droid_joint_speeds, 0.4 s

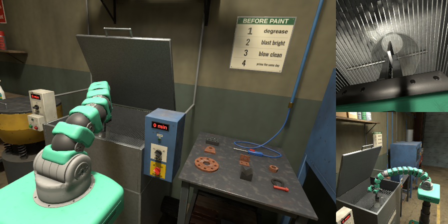R joints -1 25 -19 6 13 25 35, 652 351 88, 0 6 -100, 0 100 6, 5. Torso joints 434. Camera -340 -480 653, 90 30 -31, 34 -94 7

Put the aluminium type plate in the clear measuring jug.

[0.08, 0.05, -0.04, 0.00, -0.04, -0.06, 0.00, 0.98, 0.003]
